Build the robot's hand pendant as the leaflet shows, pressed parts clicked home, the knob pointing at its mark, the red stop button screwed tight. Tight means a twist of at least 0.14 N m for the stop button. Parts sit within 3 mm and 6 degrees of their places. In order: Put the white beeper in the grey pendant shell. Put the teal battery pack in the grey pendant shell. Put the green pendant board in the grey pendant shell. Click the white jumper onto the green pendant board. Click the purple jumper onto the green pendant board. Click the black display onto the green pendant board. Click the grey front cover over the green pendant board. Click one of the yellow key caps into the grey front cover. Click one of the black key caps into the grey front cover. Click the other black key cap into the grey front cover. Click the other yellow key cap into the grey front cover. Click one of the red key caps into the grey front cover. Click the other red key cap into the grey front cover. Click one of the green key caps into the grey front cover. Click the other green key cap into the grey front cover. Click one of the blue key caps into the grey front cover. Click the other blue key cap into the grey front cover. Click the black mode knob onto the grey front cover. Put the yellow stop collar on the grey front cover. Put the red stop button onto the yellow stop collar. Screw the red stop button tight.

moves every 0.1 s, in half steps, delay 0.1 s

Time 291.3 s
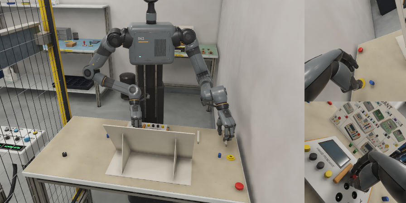C527 R477702562501600500508500400016t517530623i525561624m506563625r487541560e397638630 L589682505499600499466500594035t517479623i526428625m506428625r487460566e584645618

Rr500500504
Rt499501500i500498500m500496499r500500503
Rt499504500i500496500m500494499r500500502
Ri500496500
Rt500499500i500496500m500501500
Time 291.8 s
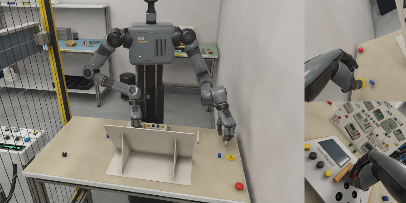C527 R477702562501600500508500400012t517532623i525561624m506560624r487540566e397638630 L589682505499600499466500594035t517479623i526428625m506428625r487460566e584645618

Ri500496500m500501500
Ri500495500
Rt500501500i500499500
Rt501509498i500497498m500496498r500500499
Rt502514497i500496498m500494498r500500497
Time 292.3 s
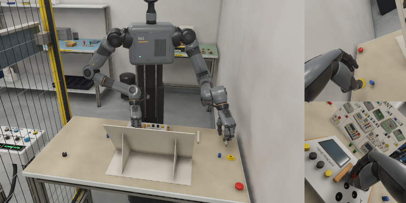C527 R477702562501600500508500400011t516530624i524556625m506560625r487540567e397638630 L589682505499600499466500594035t517479623i526428625m506428625r487460566e584645618

Rt501512497i500495498m500495498
Rt501513496i499493498m500494498r500500497
Rt501515495i499492497m500492497r500500497
Rt502516494i499491496m500492496r500500497
Rr500500497
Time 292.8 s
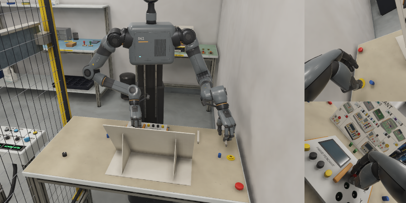C527 R477702562501600500508500400007t517534623i524556624m506559624r487540563e397638630 L589682505499600499466500594035t517479623i526428625m506428625r487460566e584645618

R498502499t502517494m500491496r500500497
R498504499m500492496
R500506500r500501498
R501508498t502519493i499491497m500491496
R501510498t503522492i499490496m500490496r500501499
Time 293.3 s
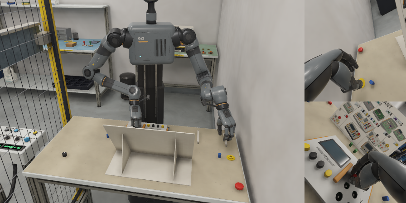C527 R477703562501600500508500400006t517534623i524555624m506558624r487541558e397638630 L590682505499600499466500594035t517479623i526428625m506428625r487460566e584645618

R500512500t503524490i499489495m500489495r500501499
R498512499t503525489i499488495m500488494r500501499
Rr500501499
Rt503525490
hold
R498510499
R497504501
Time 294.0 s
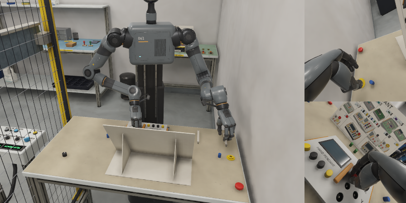C527 R477703562501600500508500400005t516534623i524554624m506558624r486543557e397639630 L589682505499600499466500594035t517479623i526428625m506428625r487460566e583645618

R497498501e496496494
R498494499
R498492499t503522492i499490496m500489495
R498492499t503524491
Rt503525490i499489495m500488494
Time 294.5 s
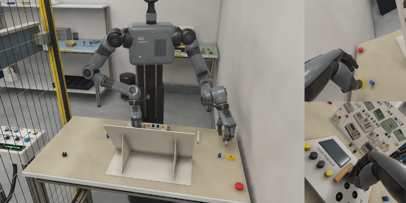C527 R477702562501600500508500400005t517535623i524555624m506558624r486543556e396638629 L590682505499600499466500594035t517479623i526428625m506428625r487460566e584645618

Rt502518493i499492496m500490495
Rt502516494i499492497m500491496
hold
R500502500
R497504501t501513496i500494498m500493497
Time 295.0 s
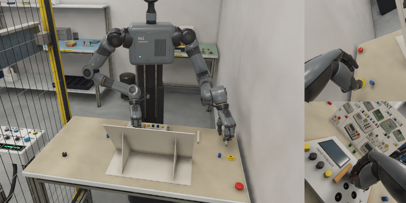C527 R477702562501600500508500400006t517535623i524555624m506559624r486543556e396638629 L589682505499600499466500594035t517479623i526428625m506428625r487460566e583645618

R497506501t500504499i500498499m500498499
Rt500499500i500501500m500501500
Rt500499500i500502500
Rt500499500i500502500m500502500
Rt500498500i500502500m500502500
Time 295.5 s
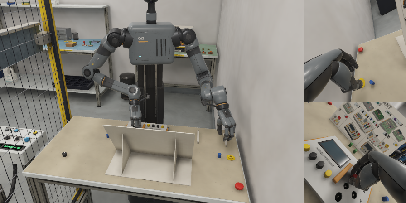C527 R477702562501600500508500400010t517532623i524557624m506560624r486543556e396638629 L590682505499600499466500594035t517479623i526428625m506428625r487460566e583645618

Ri500502500m500502500
hold
R500498500t500501500
R500492500t500501500i500502500r500499502
R500486500i500503500r500499505
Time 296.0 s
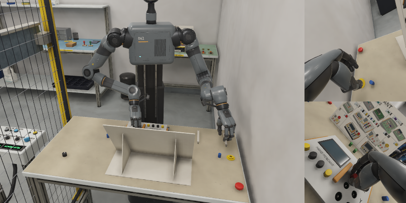C527 R476702562501600500508500400013t517531623i525559624m506562624r486543557e396638630 L589682505499600499466500594035t517479623i526428625m506428625r487460566e583645618

R502482501t500499500r500499505
R502484501r500499506
R500490500m500501500r500499505
Rr500499504
Ri500501500
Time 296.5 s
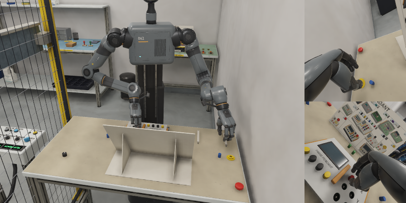C527 R477699562501600500508500400015t516530623i525562624m506563624r487540565e396638630 L589682505499600499466500594035t517479623i526428625m506428625r487460566e583645618

Rr500500501
Rt500502500i500499500m500498500
Rt500504500i500497500m500496500
Rm500496500
R501500498t500503500i500497500m500496500
Rt500503500i500497500m500496500
R500500500t500503500i500497500m500496500
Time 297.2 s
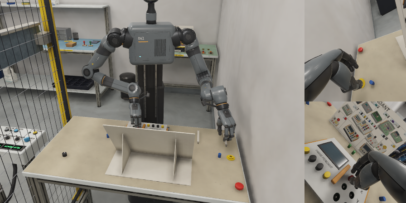C527 R477699562501600500508500400008t517534623i525560624m506559624r487540566e396638629 L589682505499600499466500594035t517479623i526428625m506428625r487460566e583645618

Rt500503500i500496500m500495500
Rt500503500i500496500m500495500
Rt500503500i500496500
Rt500503500i500496500
Rt500503500
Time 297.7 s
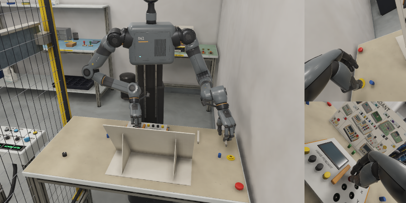C527 R477699562501600500508500400000t517539623i524554624m506552624r487540566e396638629 L589682505499600499466500594035t517479623i526428625m506428625r487460566e583645618

R500502500t501503499m500498499
Rt502514494i499493497m500493496r500500498
R502504501t504526488i499487494m500487493r500500497
R502506501t505532483i499483492m500485491r500500497
R499506502r500500497
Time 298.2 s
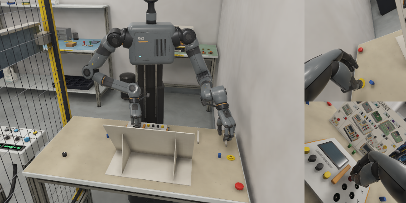C527 R477699562501600500508500400000t517543622i524552624m506548623r487540565e396638630 L589682505499600499466500594035t517479623i526428625m506428625r487460566e583645618

R497506501t505529484r500500497
R498510499r500500497
R498512499r500500497
R498514499r500501497
R496516498
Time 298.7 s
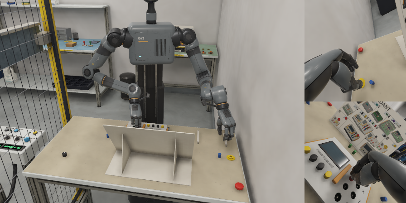C527 R477700562501600500508500400000t517545622i524552624m506547623r487540560e396638630 L590681505499600499466500594035t517479623i526428625m506428625r487460566e583645618

R496516498r500501498
Rr500501499
Rr500501499
Rr500501499
hold
R497508501
R497500501
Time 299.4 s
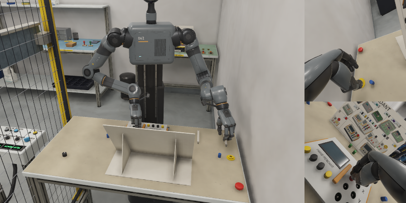C527 R477700562501600500508500400000t516545621i524552624m506547623r486543556e396638630 L589681505499600499466500594035t517479623i526428625m506428625r487460566e583645618

R498496499t503518491i499489495m500494496r500499502
R498492499t501505498i500496498m500501499r500499505
R499490502t500489502i501509501m500513502r500498509
R499494502t500483502i501512500m500513501r500499508
Rm500514502r500499505
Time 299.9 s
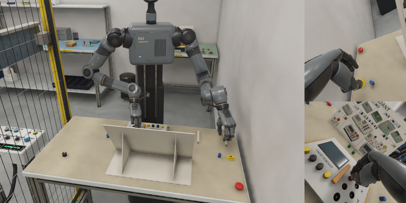C527 R477699562501600500508500400000t517543622i524555625m506552623r487541562e396638630 L589682505499600499466500594035t517479623i526428625m506428625r487460566e584645618

hold
Rt500497500
hold
R499498502t500499500i500502500m500501500
R492494503
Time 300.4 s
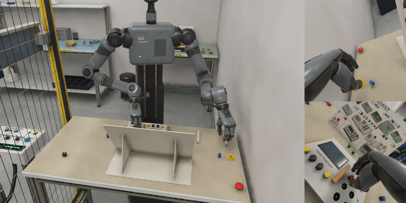C527 R477699562501600500508500400021t517528623i525565625m506565625r487540567e396638630 L589682505499600499466500594035t517479623i526428625m506428625r487460566e584645618

R483490504t500498500i500502500m500502500
R466490509t500498500e471472507
R449492512t500497500i500502500m500502500
R436498518i500502500m500502500
R431504518t500498500i500502500m500502500
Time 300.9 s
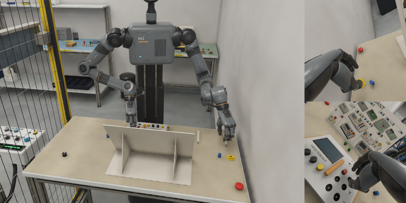C527 R468697564501600500508500400026t517525623i525568625m506568625r487540567e390632632 L590682505499600499466500594035t517479623i526428625m506428625r487460566e583645618

R427504518t500497500i500503500m500503500
R425504517e458432516
R432504516t500497500i500502500m500503500
R443506515i500502500
R462504512
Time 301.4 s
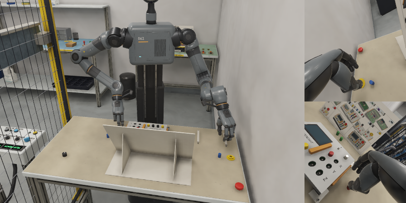C527 R449698569501600500508500400033t516522623i526572625m506572625r487540567e378615638 L589682505499600499466500594035t517479623i526428625m506428625r487460566e584645618

R479502508
R491502505
hold
hold
hold
R500504500
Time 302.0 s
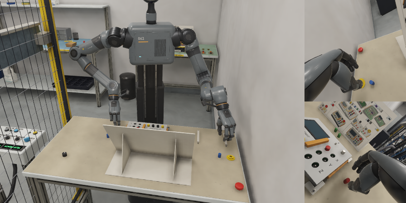C527 R444698570501600500508500400035t516521623i526573625m506573625r487540567e376609640 L589682505499600499466500594035t517479623i526428625m506428625r487460566e584645618

R497512501
R497520501
R500526500t500503500i500497500m500497500
R500530500t501504500i500498500m500498500
R499530502t501511498i500495499m500494498r500500498
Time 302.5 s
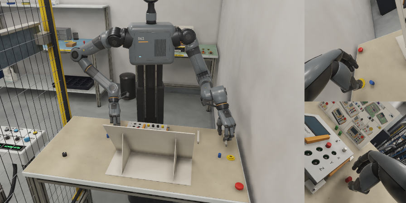C527 R444703570501600500508500400032t516523623i526571625m506571625r487540567e377612641 L589682505499600499466500594035t517479623i526428625m506428625r487460566e584645618

R500524504t500502500i500498500m500498500r500501500
R503516503t500498500m500500501r500500501e505508498
R501510503m500502501
R500506500i500501500
R500504500
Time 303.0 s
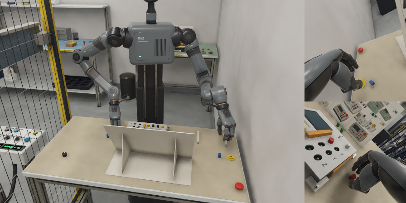C527 R444708571501600500508500400028t517525623i526569625m506570625r487540567e379615641 L589682505499600499466500594035t517479623i526428625m506428625r487460566e583645618

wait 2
Rt500504500i500495500m500494499
hold
Ri500495500m500495500
Rt500503500i500495500m500496500
Ri500495500m500496500
